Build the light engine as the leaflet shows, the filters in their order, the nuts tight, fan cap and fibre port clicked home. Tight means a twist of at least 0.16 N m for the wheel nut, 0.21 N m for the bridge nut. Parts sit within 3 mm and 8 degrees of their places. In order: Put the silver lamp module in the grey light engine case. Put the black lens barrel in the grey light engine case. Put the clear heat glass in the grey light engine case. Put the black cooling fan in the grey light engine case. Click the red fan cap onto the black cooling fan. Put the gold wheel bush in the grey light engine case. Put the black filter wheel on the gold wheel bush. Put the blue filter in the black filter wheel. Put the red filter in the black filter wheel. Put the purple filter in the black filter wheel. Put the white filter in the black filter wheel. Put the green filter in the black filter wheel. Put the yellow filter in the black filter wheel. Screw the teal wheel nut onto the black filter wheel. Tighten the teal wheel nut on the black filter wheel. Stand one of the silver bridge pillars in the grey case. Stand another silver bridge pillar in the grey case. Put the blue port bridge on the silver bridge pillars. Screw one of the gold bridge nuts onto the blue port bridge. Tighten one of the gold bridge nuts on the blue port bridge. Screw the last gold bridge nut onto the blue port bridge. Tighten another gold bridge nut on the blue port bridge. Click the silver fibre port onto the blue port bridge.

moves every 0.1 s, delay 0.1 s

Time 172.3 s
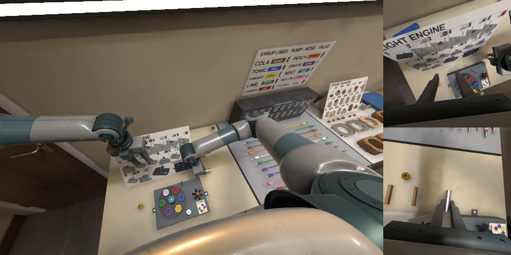C550 R520689326532595503522496403018e578602344 L444639318509599505599490512051e360553286

R488469491487495522500 L474489522499475497505
R486470490487495522500 L475489521499475498500
R486471489487495522500 L474489521498476498500
R484471489488495523500 L474488521498475498500e492492489
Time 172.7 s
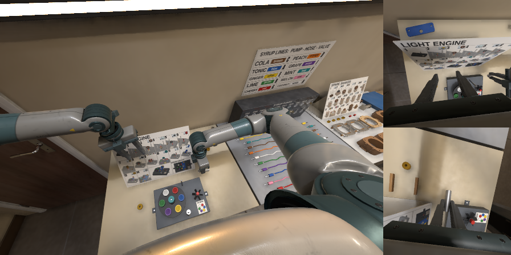C550 R516679323510599490530488405018e592596344 L435636325511599505591487539056e355552280

R483472488488495523500 L473488522498475497500
R483472488489495524500 L474488521498475497500
R482472487489495524500 L474490521498475497504
R481473487490496524500 L474491521498476497500
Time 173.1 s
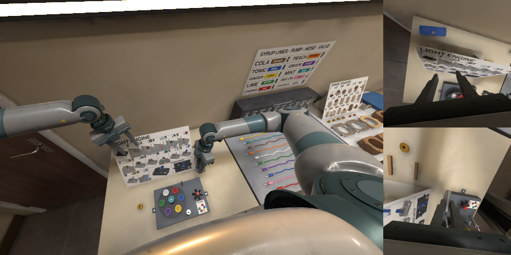C550 R511670320486596477539484409018e604592340 L426632332513599506576486563056e352550276

R479474486490496524500 L474492521498476497500
R478477486490496524500 L474493522497475497500
R477479486490496524500e518503486 L474494521497475497500
R477481486491496524500e515506486 L474496521497475497500
